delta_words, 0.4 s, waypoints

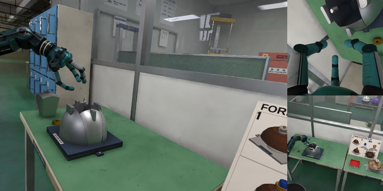R -267 109 753, 49 76 41, -86 35 38, 46, tips 0 -30 152, 29 17 152, -26 15 152. Base. Camera 334, 2 18 98, 99 -11 0

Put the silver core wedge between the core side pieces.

R left 108 down 16 away 96 tipaway 2 ccw 4 tipleft 1 close 2t500500500i497499500m500500500 B500500500
